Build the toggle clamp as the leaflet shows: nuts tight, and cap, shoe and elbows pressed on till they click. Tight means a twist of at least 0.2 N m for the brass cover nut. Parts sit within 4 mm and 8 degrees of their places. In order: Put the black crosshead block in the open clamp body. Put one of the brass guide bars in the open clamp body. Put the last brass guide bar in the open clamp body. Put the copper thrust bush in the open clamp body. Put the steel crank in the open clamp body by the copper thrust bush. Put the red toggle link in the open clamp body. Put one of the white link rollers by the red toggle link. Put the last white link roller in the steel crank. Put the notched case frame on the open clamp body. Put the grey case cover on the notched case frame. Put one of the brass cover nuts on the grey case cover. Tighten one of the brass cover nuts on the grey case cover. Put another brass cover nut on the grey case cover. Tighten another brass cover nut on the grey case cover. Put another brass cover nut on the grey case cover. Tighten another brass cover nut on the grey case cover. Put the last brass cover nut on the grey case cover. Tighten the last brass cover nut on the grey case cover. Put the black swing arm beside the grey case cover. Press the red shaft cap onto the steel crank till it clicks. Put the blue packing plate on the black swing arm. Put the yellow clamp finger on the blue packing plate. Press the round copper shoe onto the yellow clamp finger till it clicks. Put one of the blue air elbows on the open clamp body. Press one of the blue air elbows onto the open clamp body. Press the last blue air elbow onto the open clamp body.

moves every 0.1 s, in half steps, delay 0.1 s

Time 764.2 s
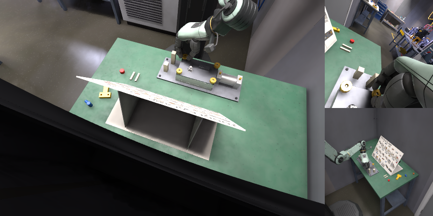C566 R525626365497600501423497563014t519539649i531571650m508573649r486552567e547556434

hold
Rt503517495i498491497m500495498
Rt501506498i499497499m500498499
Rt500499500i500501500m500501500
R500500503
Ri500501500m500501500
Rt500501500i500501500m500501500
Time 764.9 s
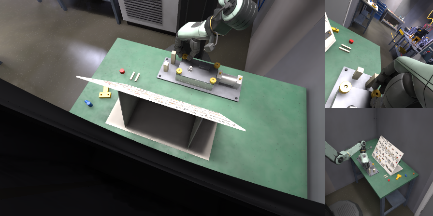C566 R524626366497600501423497564018t519536649i531573650m508573649r486552567e547556434

Rt500498500i500503500m500504500
Rt500497499i500504499m500504500
Ri500503500
Ri500502500m500500501r500499502
Rt501500500r500497507
Rr500497508
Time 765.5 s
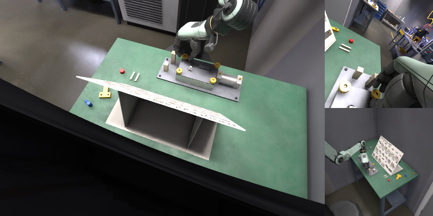C566 R525626366497600501423497564025t519534648i531577650m508578649r486552567e547556434

Rm500500499r500498508
Rm500501499r500500506
Rm500501500
R500500500500496500500
R500496500500484500500r500500501
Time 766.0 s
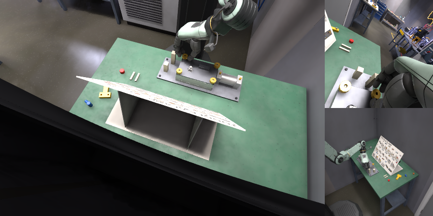C566 R525626366497600501423497564025t519534648i531577650m508578649r486549579e547556434

R500494500500470500500
R500494503500464500500
R499492502500462500500
R500496500500462500500
R502500501500464500500
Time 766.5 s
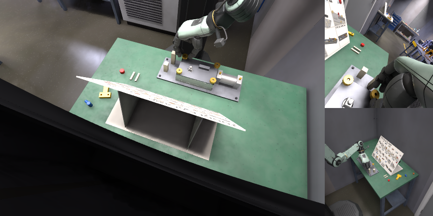C566 R525625366497600501410497544025t519534648i531577650m508578650r486549579e547559442

R500500500497464500500
R500500500497464500500
R500500503500464500500
R500500503500464500500
R499500502500462500500
